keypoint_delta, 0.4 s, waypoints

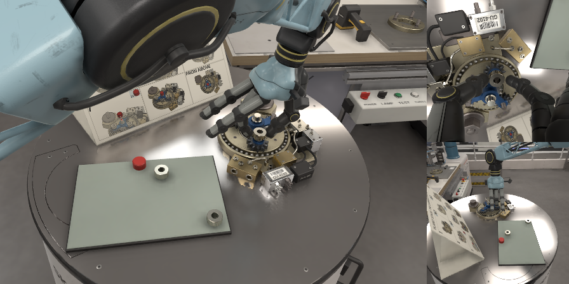R 141 510 610, -16 99 -4, -96 -17 -23, 30, tips 0 -29 175, 30 124 157, 0 25 178, -30 124 157. Base. Camera 584, 5 67 74, 100 -7 0

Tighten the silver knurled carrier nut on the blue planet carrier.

R499500490482497502521504539t500515495i500494505m500478492r500494505
